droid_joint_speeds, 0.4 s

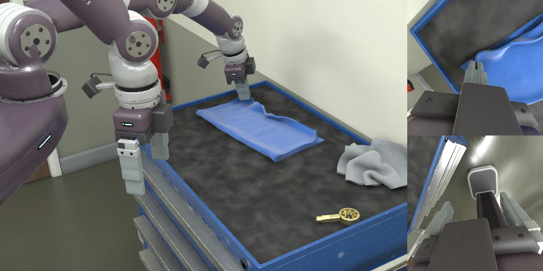R joints -41 29 3 112 0 36 41, 344 64 225, 0 0 -100, 0 -100 0, 94. L joints 64 81 6 39 -1 37 -60, 333 743 37, 11 24 -96, 7 -97 -24, 3. Torso joints 930. Camera 685 -619 708, -29 82 -49, 95 30 -6

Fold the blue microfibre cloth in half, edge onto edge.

[0.00, 0.00, 0.00, 0.00, 0.00, 0.00, 0.00, 0.00, 0.01, 0.24, -0.15, -0.24, 0.02, 0.16, -0.03, 0.74, 0.000]
